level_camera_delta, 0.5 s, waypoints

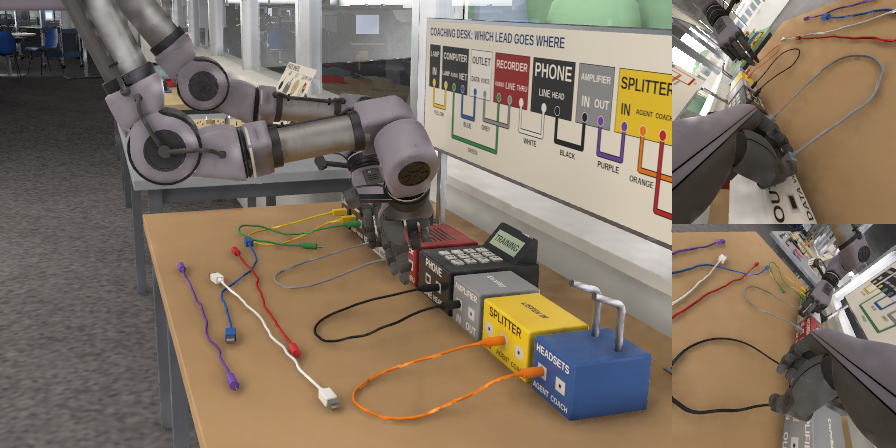R 100 394 1207, 16 99 2, -10 0 99, 29, tips 15 25 124, 22 69 125, 5 69 125, -11 40 66, -27 38 60. L 73 445 1562, 16 99 3, -19 0 98, 10, tips 17 -36 124, 22 -61 125, 5 -60 124, -12 -43 55, -28 -40 51. Base. Camera 1291, 0 26 97, 100 0 0

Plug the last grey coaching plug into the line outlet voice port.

R501499501500500500501t500500500i500500500r500500500l500500500 L501499500500496499504t501502500i500498500m500497500r500501501l500501500 B500500500
